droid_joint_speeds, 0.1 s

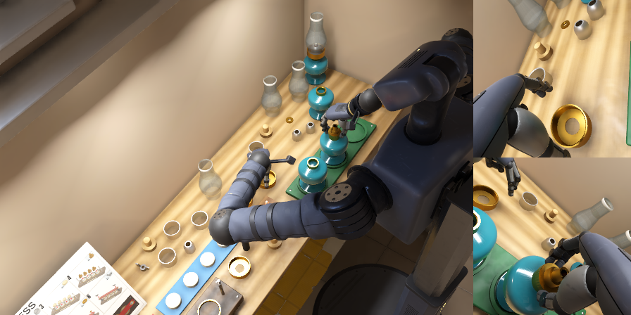R joints 62 59 -97 131 22 -63 74, 417 -169 157, 0 -1 -100, 97 26 0, 37, tips 15 21 124, 23 73 125, 6 74 125, -10 43 56, -22 42 51. L joints 58 35 -92 92 41 -38 34, 526 68 66, 0 0 -100, -75 66 0, 96, tips 15 12 123, 23 -106 124, 6 -106 125, -10 -40 66, -21 -39 59. Torso joints 858. Base. Camera -246 708 1479, 50 -34 -79, -68 -73 -11

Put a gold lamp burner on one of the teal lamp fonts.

[-0.16, -0.79, 0.11, -0.10, -0.06, -1.92, 1.82, 0.77, 0.000, 0.000, 0.000, 0.000, 0.000, 0.000, 0.000, 0.000, 0.000, 0.000, 0.000, 0.000, 0.000, 0.000, 0.000, 0.01, 0.01, 0.00, 0.00, 0.02, 0.00, -0.01, 0.00, 0.000, 0.000, 0.000, 0.000, 0.000, 0.000, 0.000, 0.000, 0.000, 0.000, 0.000, 0.000, 0.000, 0.000, 0.000, -0.004, 0.000, 0.000, 0.00]
